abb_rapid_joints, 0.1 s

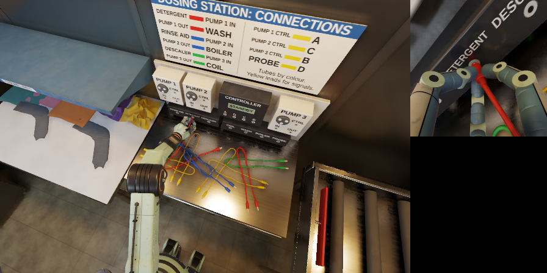R joints -21 48 89 -143 41 -41, 735 192 968, 94 -5 -33, -33 -26 -91, 8, tips 0 -10 145, 12 6 146, -11 5 146. Torso joints 280. Base. Camera 199 -141 1909, 44 20 -88, 38 -93 -2
MoveAbsJ [-21.2,47.9,89.4,-142.7,41.0,-40.5], vmax, fine, tool0;
g_MoveTo 8.2;
Set_thumb [0.0,-10.3,144.9];
Set_index [12.2,5.6,145.7];
Set_middle [-11.4,5.2,145.7];
Set_torso [280.0];
Set_base [0.0,0.0,0.0];

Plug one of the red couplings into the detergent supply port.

MoveAbsJ [-21.2,47.8,89.6,-142.7,41.0,-40.5], vmax, fine, tool0;
g_MoveTo 26.2;
Set_thumb [0.0,14.8,126.8];
Set_index [-22.7,-12.2,115.8];
Set_middle [22.6,-12.7,114.7];
Set_base [-0.2,0.2,0.0];
